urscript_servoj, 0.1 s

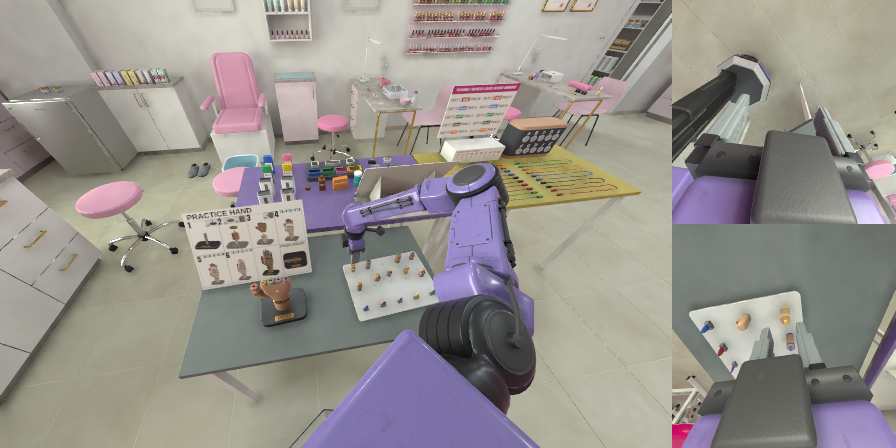R joints 114 67 29 94 -65 -61 -26, 453 -449 112, -1 0 -100, 88 -48 -1, 35. L joints 123 113 79 132 34 148 -122, 298 439 370, 0 0 -100, 99 12 0, 94. Torso joints 842. Head -42 45. Camera 111 -55 800, 53 -47 -71, -67 -74 0
servoj([1.9946, 1.1743, 0.5104, 1.6477, -1.1426, -1.0642, -0.4503]) # right
rq_move(161) # right
servoj([2.1421, 1.9659, 1.3832, 2.3045, 0.5926, 2.5902, -2.1318]) # left
rq_move(0) # left
set_torso([0.842])
set_head([-0.7327, 0.7853])

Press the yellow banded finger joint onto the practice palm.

servoj([1.9270, 1.1481, 0.5117, 1.6082, -1.1547, -0.9881, -0.4849]) # right
